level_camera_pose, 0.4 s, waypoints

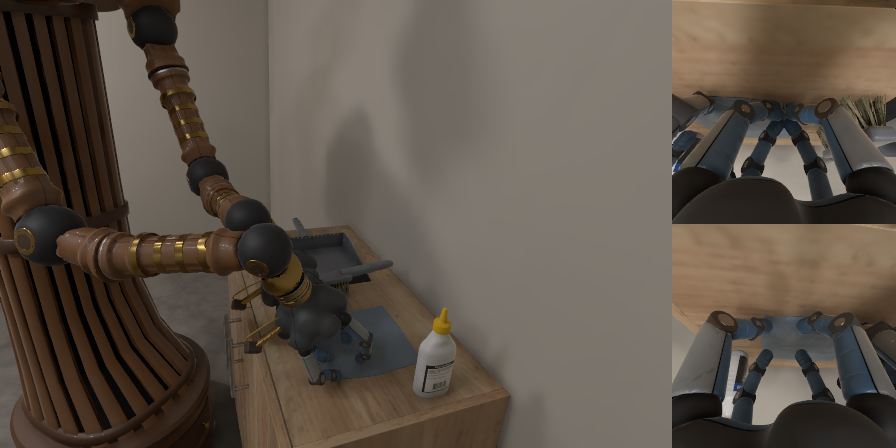R 35 522 600, 45 87 21, 24 -35 91, 55, tips 0 -36 178, 37 1 178, 0 39 179, -39 0 179. L -13 531 720, 46 87 18, -83 35 43, 8, tips 0 15 176, 13 0 175, 0 -12 175, -12 0 175. Camera 552, 2 39 92, 100 -5 0
R509631400545587521524465591055t500500500i500500500m500500500r500500500 L497633430546587518417535543008t500500500i500500500m500500500r500500500

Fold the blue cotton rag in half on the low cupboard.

R508633401545587522524465591022t500513495i480499492m500477490r523500490 L497633430546587519417535542006t500499500i497500499m500502499r501500499
